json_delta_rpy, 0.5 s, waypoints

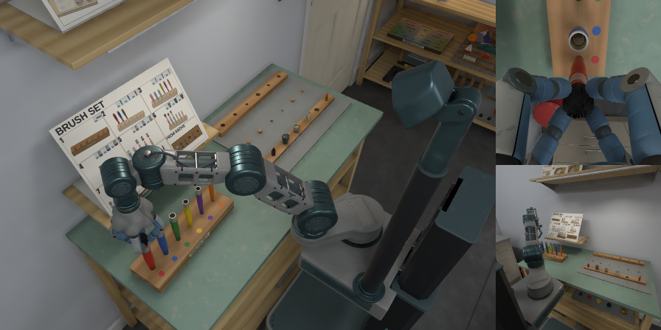R 491 473 214, 0 1 -100, -74 68 0, 28, tips 0 -24 156, 24 0 156, 0 24 156, -23 0 156. Base. Camera -86 751 1184, 39 -52 -76, -80 -60 0

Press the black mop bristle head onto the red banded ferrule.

{"arm": {"position": {"x": -0.1, "y": -0.4, "z": -13.3}, "rotation": {"roll": -0.2, "pitch": 0.1, "yaw": 0.0}, "grip": 0.08, "thumb": {"thumb_x": 0.0, "thumb_y": 18.7, "thumb_z": -8.9}, "index": {"index_x": -30.8, "index_y": 0.0, "index_z": -18.9}, "middle": {"middle_x": 0.0, "middle_y": -32.8, "middle_z": -20.9}, "ring": {"ring_x": 30.8, "ring_y": 0.0, "ring_z": -18.9}}, "base": {"forward": 0.0, "left": 0.1, "turn_left": 0.0}}
